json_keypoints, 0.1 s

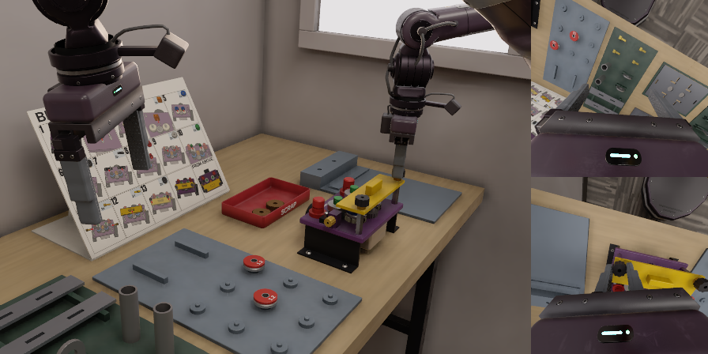R 441 -378 139, 0 0 -100, -30 95 0, 25. L 523 286 304, -4 -14 -99, -36 92 -11, 110. Base. Camera 85 652 541, 51 -77 -38, -82 -57 3
{"right": {"points": [441.5, -377.7, 259.2, 448.1, -399.1, 139.2, 434.5, -356.2, 139.2]}, "left": {"points": [527.9, 302.7, 422.7, 499.6, 346.2, 296.5, 546.7, 225.9, 311.4]}, "base": [0.0, 0.0, 0.000]}

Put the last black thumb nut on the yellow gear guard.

{"right": {"points": [441.1, -378.6, 257.0, 436.9, -398.3, 137.0, 444.9, -358.7, 137.0]}, "left": {"points": [528.1, 302.4, 422.7, 499.7, 345.8, 296.5, 546.8, 225.6, 311.5]}, "base": [-0.1, 0.0, 0.000]}
